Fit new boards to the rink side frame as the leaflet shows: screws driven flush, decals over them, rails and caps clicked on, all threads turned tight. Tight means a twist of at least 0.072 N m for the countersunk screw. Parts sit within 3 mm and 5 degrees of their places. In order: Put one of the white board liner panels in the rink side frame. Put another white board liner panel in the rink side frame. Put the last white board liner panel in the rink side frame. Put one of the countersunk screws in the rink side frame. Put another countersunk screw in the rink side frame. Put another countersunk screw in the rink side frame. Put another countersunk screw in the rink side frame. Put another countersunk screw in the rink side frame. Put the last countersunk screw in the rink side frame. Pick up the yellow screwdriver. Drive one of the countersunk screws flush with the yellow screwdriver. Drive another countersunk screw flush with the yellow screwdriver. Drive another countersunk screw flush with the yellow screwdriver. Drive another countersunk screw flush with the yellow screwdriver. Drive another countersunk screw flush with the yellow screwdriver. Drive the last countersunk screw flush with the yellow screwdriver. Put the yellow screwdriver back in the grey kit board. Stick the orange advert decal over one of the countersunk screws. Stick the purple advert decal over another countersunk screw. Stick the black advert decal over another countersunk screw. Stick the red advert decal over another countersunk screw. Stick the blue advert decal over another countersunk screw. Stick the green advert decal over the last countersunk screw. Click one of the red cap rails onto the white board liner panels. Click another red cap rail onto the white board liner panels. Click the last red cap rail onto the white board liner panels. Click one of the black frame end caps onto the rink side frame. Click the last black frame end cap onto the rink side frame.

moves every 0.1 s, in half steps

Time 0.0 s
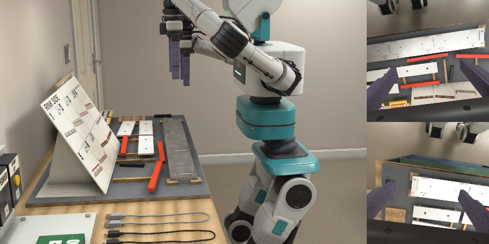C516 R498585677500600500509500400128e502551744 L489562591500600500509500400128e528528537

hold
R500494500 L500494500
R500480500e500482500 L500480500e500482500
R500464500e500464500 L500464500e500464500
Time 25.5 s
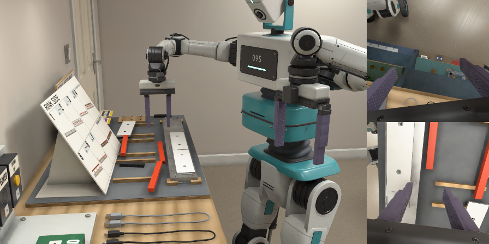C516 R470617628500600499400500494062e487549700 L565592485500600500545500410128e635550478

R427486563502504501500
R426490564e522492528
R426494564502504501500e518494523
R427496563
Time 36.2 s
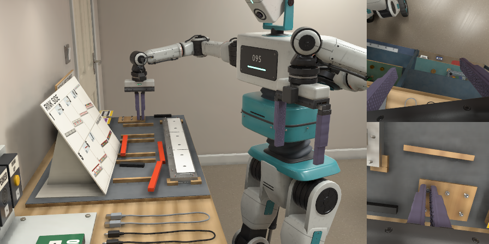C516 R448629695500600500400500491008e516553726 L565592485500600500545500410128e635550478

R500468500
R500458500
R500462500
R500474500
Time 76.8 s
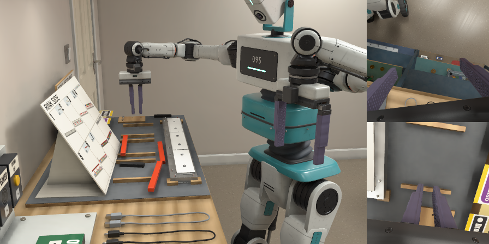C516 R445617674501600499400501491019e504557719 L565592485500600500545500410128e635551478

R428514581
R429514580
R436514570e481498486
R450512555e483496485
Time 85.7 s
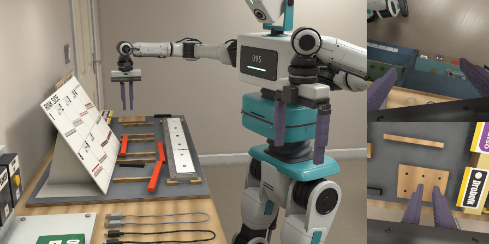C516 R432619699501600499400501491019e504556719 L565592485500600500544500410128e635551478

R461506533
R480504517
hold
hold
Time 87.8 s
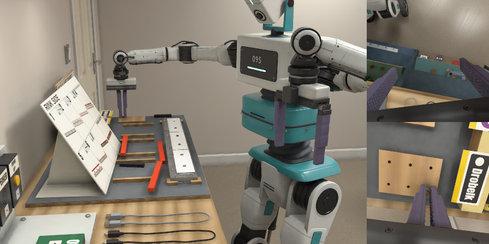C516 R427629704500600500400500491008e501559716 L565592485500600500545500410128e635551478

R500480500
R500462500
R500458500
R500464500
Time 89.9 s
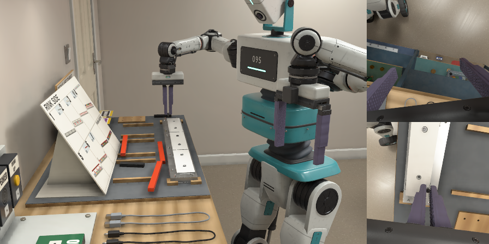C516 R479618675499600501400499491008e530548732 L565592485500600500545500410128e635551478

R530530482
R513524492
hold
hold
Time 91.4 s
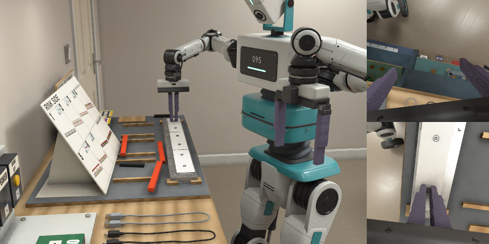C516 R486625672500600500400500491008e529547732 L565592485500600500545500410128e635551478

hold
hold
R490490500
R474472501502500501500
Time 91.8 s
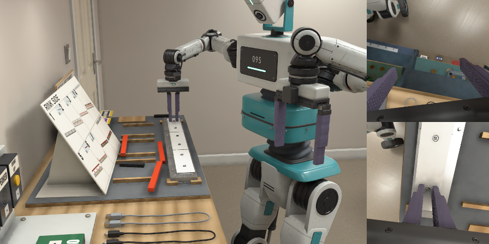C516 R485624672500600500400500491016e529547732 L565592485500600500545500410128e635551478

R449466502500500503500
R422470505502500504500
R404474506502498504505
R399476506501498506500
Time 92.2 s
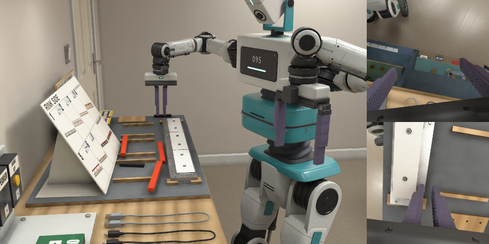C516 R469617672498600501400498491016e520551728 L565592485500600500545500410128e635551478

R401478507501500506500
R400480508502500507500
R398484507502500507505
R396490506502500507497
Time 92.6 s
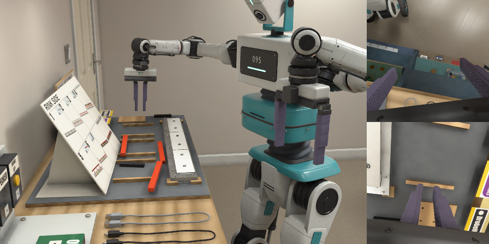C516 R447613674495600501401495490021e508555721 L565592485500600500544500410128e635551478

R396496506502500507500
R396504506502498507500e444510451
R395510508502498507500
R395512508504500508500
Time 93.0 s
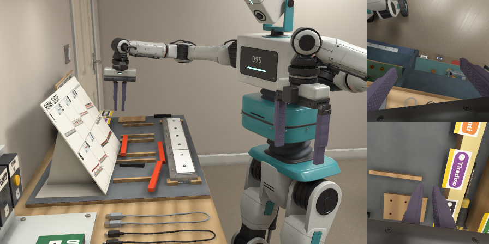C516 R428613675492600502401492490018e495558710 L565592485500600500545500410128e635551478

R398516507504500508500
R398514507
R410512508502500507500
R429510505
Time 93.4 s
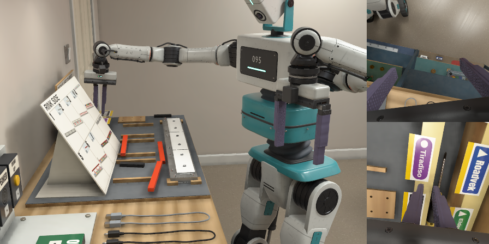C516 R406616676489599503401490489018e484559694 L565592485500600500545500410128e635551478

R458506504
R480502503
R493500502502500504500
hold
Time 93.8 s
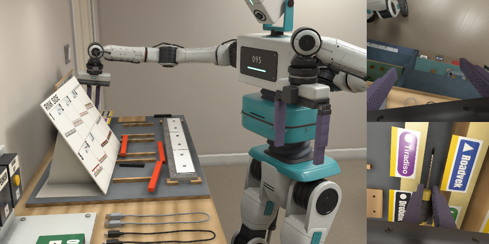C516 R399617677487599504401488489018e481558688 L565592485500600500545500410128e635551478

R499500502
hold
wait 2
R500500503
hold
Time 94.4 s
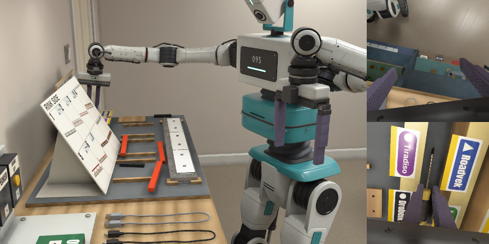C516 R399617677487599504401487489018e481559689 L565592485500600500545500410128e635551478

R500500500
hold
hold
R501492498501502498500
R501488498500504497495
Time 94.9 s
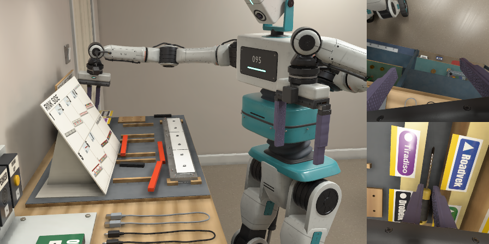C516 R399617677487599504401488490018e481558688 L565592485500600500545500410128e635551478

R500490497
hold
R500500500501500498505
hold
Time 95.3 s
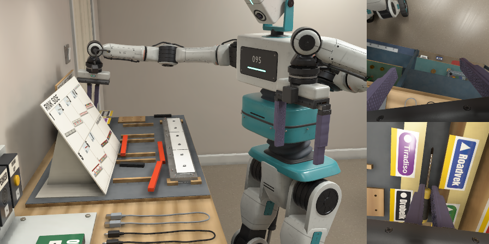C516 R399615677488599504401489491013e480557687 L565592485500600500545500410128e635551478

hold
hold
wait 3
R500506500
R498512499
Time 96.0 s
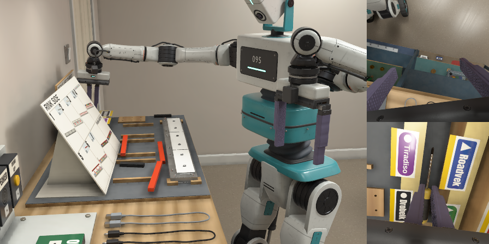C516 R399616677488599505401489491013e480558686 L565592485500600500545500410128e635551478

R497514500499500502500
R499514502
hold
hold
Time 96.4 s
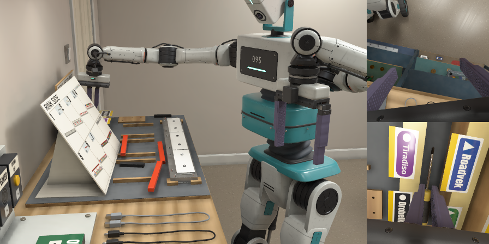C516 R398619677488599504401488491013e480559687 L565592485500600500545500410128e635551478

R498500499
hold
hold
R500508500
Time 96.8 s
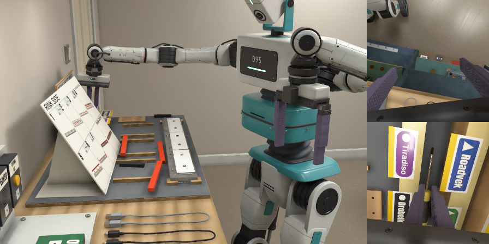C516 R398619677488599504401488491013e480559687 L565592485500600500545500410128e635551478

R499516502
R499520502
R497520500
R497520500
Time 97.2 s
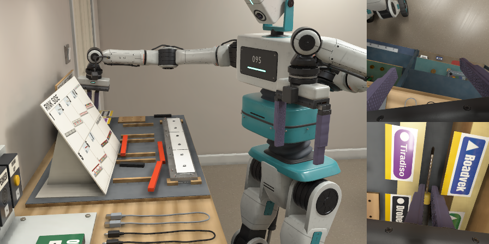C516 R398622677488599504401488491013e480560686 L565592485500600500545500410128e635551478

R497518500
R497518500
R497518500
R497520500
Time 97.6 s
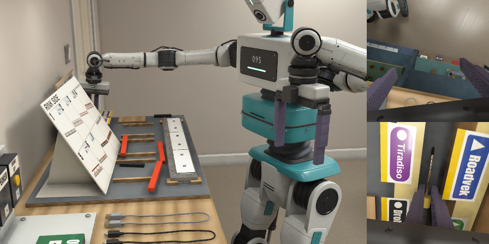C516 R397627677488599504401488491013e480562685 L565592485500600500545500410128e635551478

R499520502
R499518502
R497516500
R498510499
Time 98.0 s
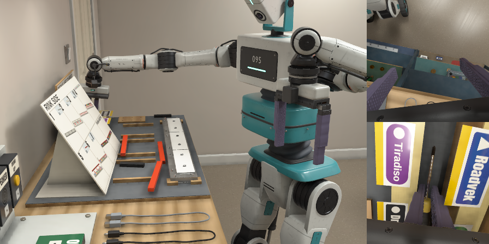C516 R397630677488599504401488491013e480563684 L565592485500600500545500410128e635551478

R500504500
hold
hold
R500500500500500500487
hold
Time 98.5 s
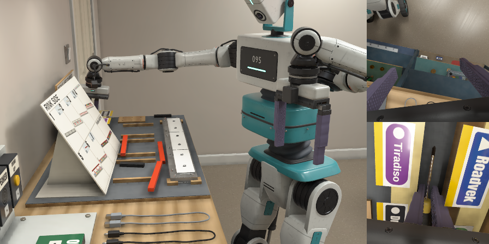C516 R397631677488599504401488491013e480563684 L565592485500600500545500410128e635551478

hold
hold
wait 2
R502490501
R503472500
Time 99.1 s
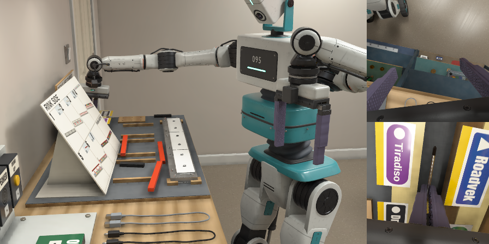C516 R397630677488599504401488491005e480563684 L565592485500600500545500410128e635551478

R506456499
R505448496
R507452498
R506460499
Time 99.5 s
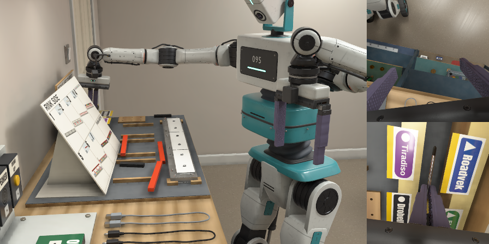C516 R398619677488599504401488491005e480559687 L565592485500600500545500410128e635551478

R504474498
R501488498
hold
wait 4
R501500498
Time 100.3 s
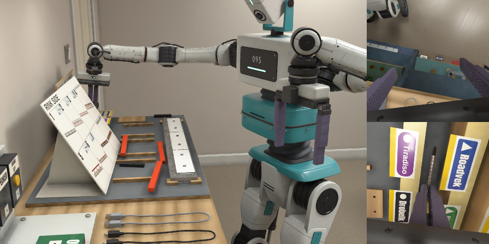C516 R399617677488599504401488491005e480558687 L565592485500600500545500410128e635551478

hold
hold
hold
R513486489497508500500
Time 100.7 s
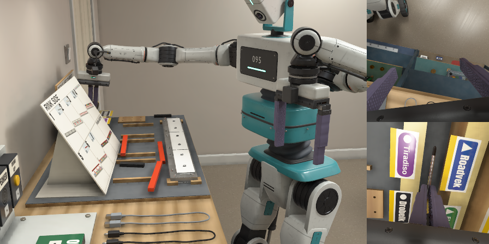C516 R399617676488599504401488492005e480558687 L565592485500600500545500410128e635551478

R530470480490516500500
R550454469484524498500
R562444459480530497500
R569436454478534496500
